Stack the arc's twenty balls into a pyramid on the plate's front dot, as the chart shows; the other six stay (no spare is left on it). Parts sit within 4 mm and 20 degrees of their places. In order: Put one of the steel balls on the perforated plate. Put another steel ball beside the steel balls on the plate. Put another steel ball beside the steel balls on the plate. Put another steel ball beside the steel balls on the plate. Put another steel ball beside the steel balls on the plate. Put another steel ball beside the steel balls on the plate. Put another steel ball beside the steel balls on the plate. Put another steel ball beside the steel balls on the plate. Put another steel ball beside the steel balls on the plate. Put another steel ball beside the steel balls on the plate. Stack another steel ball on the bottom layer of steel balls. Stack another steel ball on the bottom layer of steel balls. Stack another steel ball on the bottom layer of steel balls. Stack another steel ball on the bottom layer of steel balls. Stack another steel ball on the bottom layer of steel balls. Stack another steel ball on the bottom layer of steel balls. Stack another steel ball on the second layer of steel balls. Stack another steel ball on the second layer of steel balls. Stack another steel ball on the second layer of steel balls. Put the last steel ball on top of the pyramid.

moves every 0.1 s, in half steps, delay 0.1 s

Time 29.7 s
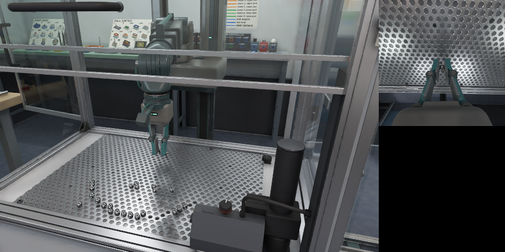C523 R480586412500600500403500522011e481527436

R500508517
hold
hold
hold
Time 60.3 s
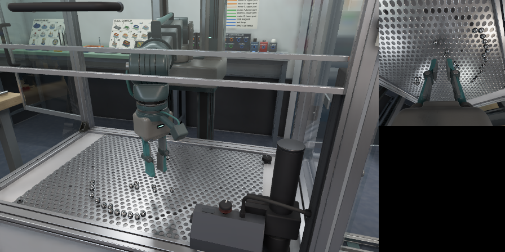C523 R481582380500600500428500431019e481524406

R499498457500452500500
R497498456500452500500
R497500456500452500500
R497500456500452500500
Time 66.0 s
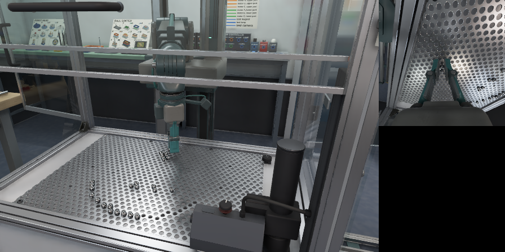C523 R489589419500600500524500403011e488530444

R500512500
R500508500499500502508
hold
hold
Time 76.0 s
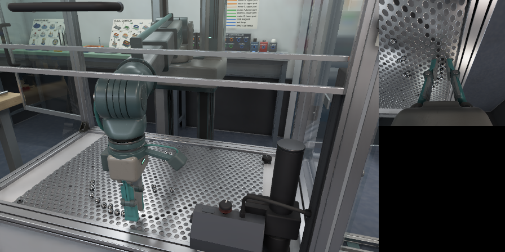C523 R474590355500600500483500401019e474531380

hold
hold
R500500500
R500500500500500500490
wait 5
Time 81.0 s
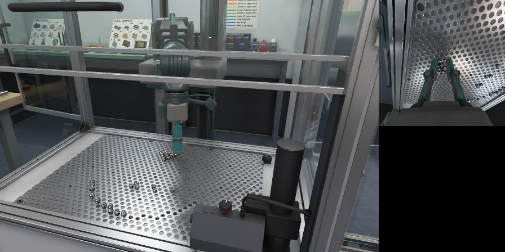C523 R491586415500600499514499401019e490527440

R461486393
R458488391500504500500
R458490391
R458492391500504500500
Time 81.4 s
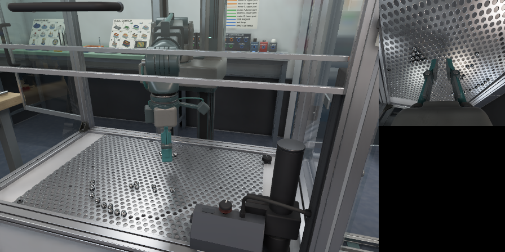C523 R485583397500600500513500401019e485525422

R460494390
R460496390
R459498389499502502500
R459500392
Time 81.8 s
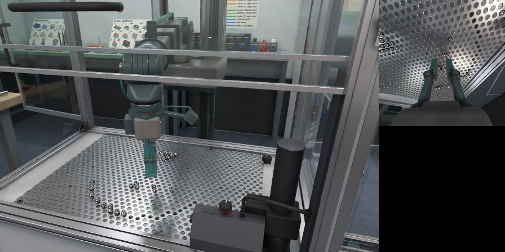C523 R478582378500600501511501401019e478524403

R464502406500504500500
R471506423
R480508446
R489508467
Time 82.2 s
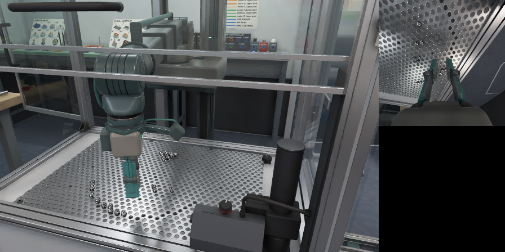C523 R471582361500600501510501400019e473524386

R494506484497500500500
hold
hold
hold
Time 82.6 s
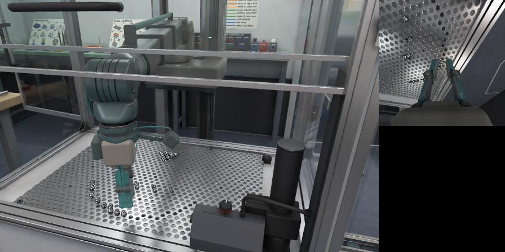C523 R470583357500600500509500400019e471525382

R500520500
R500538500
R500546500
R500536500
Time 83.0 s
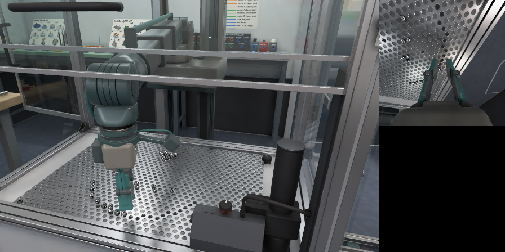C523 R470586357500600500509500400019e471528382

R500524500
R500514500
hold
R500502500
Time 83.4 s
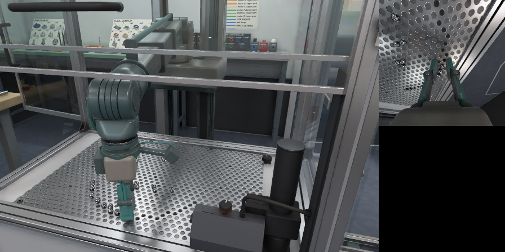C523 R470591357500600500509500400019e471532382

R500500500500500500490
hold
hold
hold
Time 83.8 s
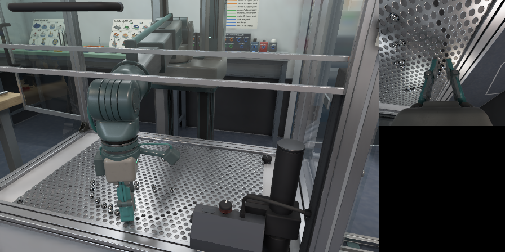C523 R470591357500600500509500400014e471533382

hold
hold
R500498500
R502482501
R501468506
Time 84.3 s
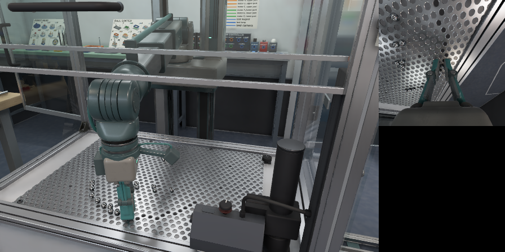C523 R470591357500600500509500400011e471533382

R506462529
R513468561
R521476594
R525482616
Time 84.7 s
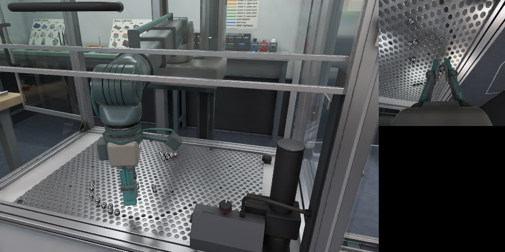C523 R471585363500600500509500400011e472528386

R529488629
R528492633
R528494633
R528496633
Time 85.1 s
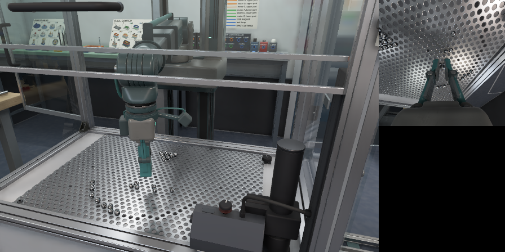C523 R476583385500600499509499400011e476525407

R529500634
R529502631
R525506616
R519508594
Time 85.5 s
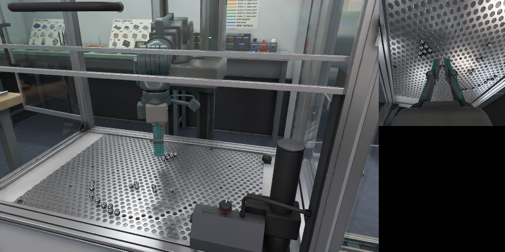C523 R481583408500600499509499400011e481525431

R513510564
R509510539
R506508519
hold
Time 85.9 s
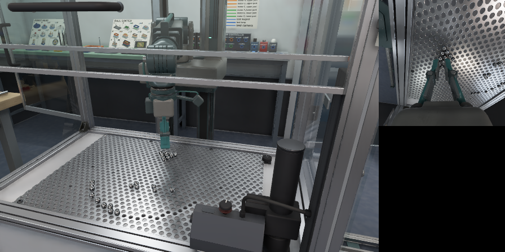C523 R483585419500600499509499400011e483526444

hold
hold
R500510500
R500518500
R498520499
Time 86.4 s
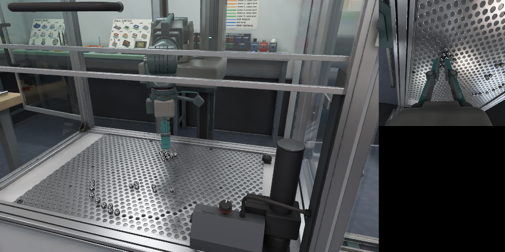C523 R484585420500600500509500400011e483527445

R498516499
R500512500
R500508500500500500508
hold
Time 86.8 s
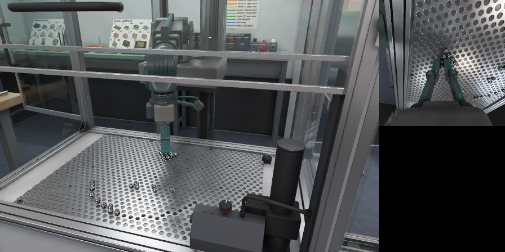C523 R484589419500600500509500400011e483530444

R500502500
hold
hold
hold
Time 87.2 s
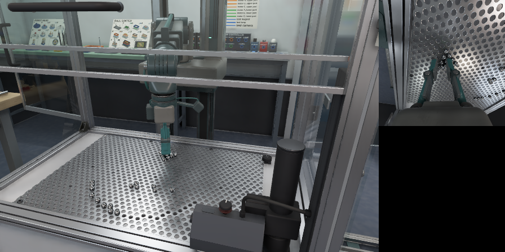C523 R484589419500600500509500400019e483530444

R500498500
R500482500
R498466496
R491462471
R483468441500502500500
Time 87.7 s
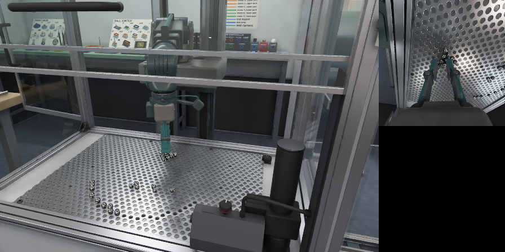C523 R484587419500600500509500400019e483528444

R476478407
R469484385500502500500
R465488374500504500500
R463492370
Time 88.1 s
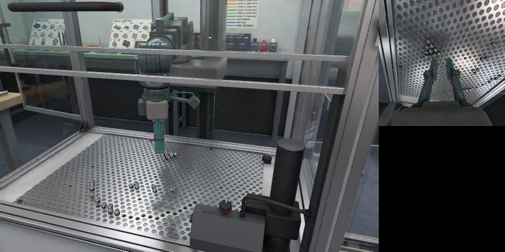C523 R480582406500600500508500400019e480524431

R464496368500504500500
R464498368
R462500367500504500500
R464502371
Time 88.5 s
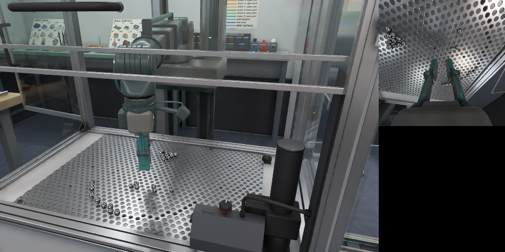C523 R474581383500600500506500400019e475523408

R468506386
R475510408499502502500
R482510436
R489510460
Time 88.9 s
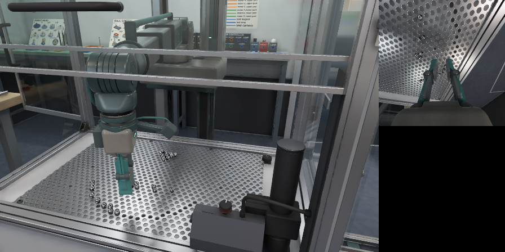C523 R468582363500600501505501400019e469524388

R494508481
hold
hold
R500500500
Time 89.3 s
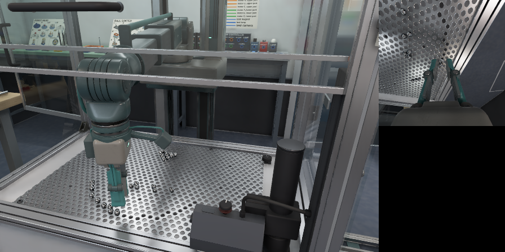C523 R466583358500600500504500400019e468525383

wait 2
R500520500
R500538500
R500546500
R500536500
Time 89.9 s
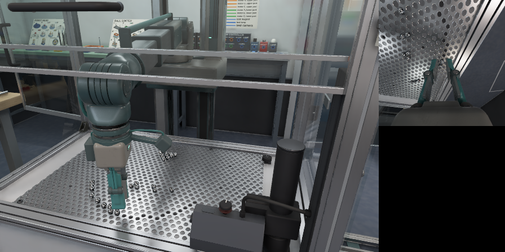C523 R466586358500600500504500400019e468528383

R500522500
R500514500
hold
hold
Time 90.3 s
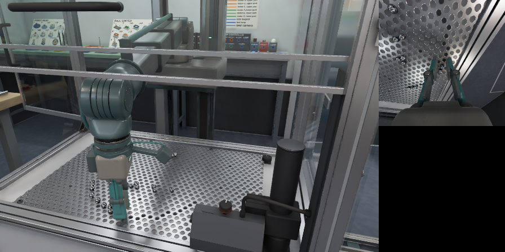C523 R466591358500600500504500400019e468532383

R500500500500500500490
hold
hold
hold
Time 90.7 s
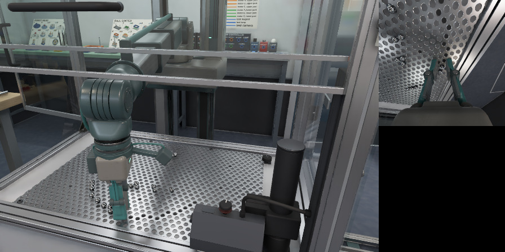C523 R466591358500600500504500400016e468533383

R500498500
R500482500
R502466504
R509462529
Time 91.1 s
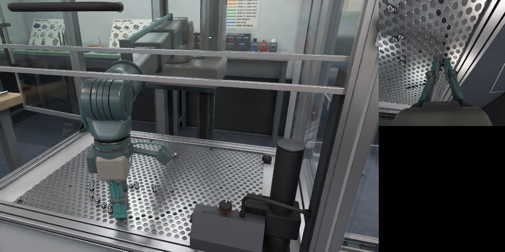C523 R466591358500600500504500400011e468532383

R520468558
R531476591
R539482614
R544488625
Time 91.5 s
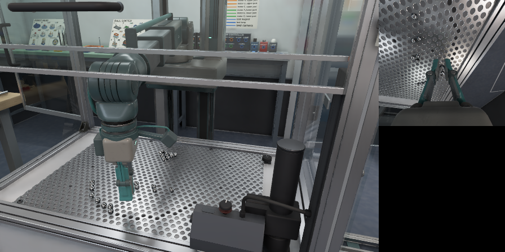C523 R469585366500600500504500400011e471527391

R546492629
R546494629
R543498629
R543500629
